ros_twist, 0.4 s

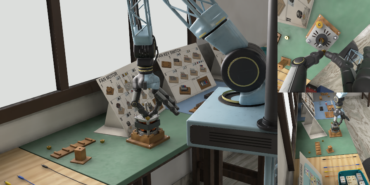R 506 -229 945, 1 1 -100, -95 -32 -1, 2, tips 0 -12 174, 30 122 159, 0 13 176, -30 123 158. Base. Camera -184 1257 1524, 42 -86 -29, -90 -42 -6

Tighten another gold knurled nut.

twist: {linear: {x: 0.000, y: 0.000, z: 0.000}, angular: {x: 0.00, y: 0.00, z: 0.00}}
gripper: {position: 0.030}
thumb: {thumb_x: 0.000, thumb_y: -0.015, thumb_z: 0.000}
index: {index_x: 0.000, index_y: 0.000, index_z: 0.000}
middle: {middle_x: 0.000, middle_y: 0.015, middle_z: 0.000}
ring: {ring_x: 0.000, ring_y: 0.000, ring_z: 0.000}
cmd_vel: {linear: {x: 0.000, y: 0.000}, angular: {z: 0.000}}
